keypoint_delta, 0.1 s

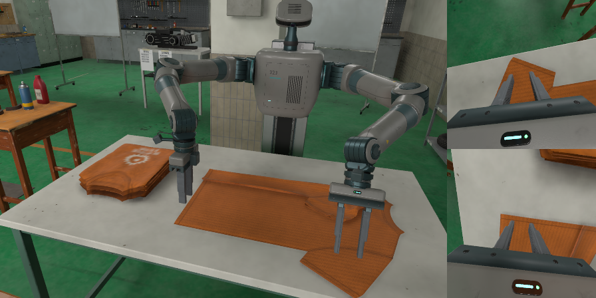R -117 561 868, -1 100 -2, 28 2 96, 40. L 328 558 616, -13 90 -42, -95 2 32, 44. Base. Camera 627, 1 41 91, 100 -1 0

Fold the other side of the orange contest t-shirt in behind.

R496511474501501502501500502 L497511472501499494502499497 B500500500
